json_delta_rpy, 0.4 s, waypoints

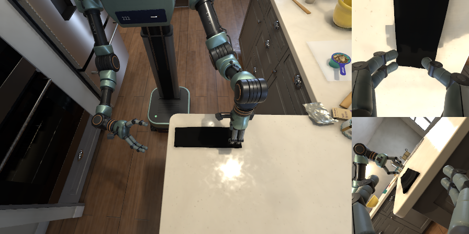R 629 33 963, 32 94 7, 62 -15 -77, 109, tips 0 -64 146, 12 62 147, -12 62 147. L 607 404 979, 14 1 -99, -99 0 -14, 40, tips 0 28 145, 12 -29 146, -12 -29 146. Camera 859 242 1586, -47 -11 -88, -6 99 -9

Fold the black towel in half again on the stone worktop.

{"right": {"position": {"x": 0.1, "y": -0.2, "z": 0.1}, "thumb": {"thumb_x": 0.0, "thumb_y": -0.1, "thumb_z": 0.0}, "index": {"index_x": 0.0, "index_y": -0.2, "index_z": -0.3}, "middle": {"middle_x": 0.0, "middle_y": 0.1, "middle_z": -0.3}}, "left": {"position": {"x": 2.3, "y": -5.5, "z": 25.2}, "rotation": {"roll": -0.2, "pitch": -7.6, "yaw": 0.0}, "grip": 0.37, "thumb": {"thumb_x": 0.0, "thumb_y": 4.3, "thumb_z": 1.0}, "index": {"index_x": 0.0, "index_y": -1.4, "index_z": 0.1}, "middle": {"middle_x": 0.0, "middle_y": -1.7, "middle_z": 0.1}}}
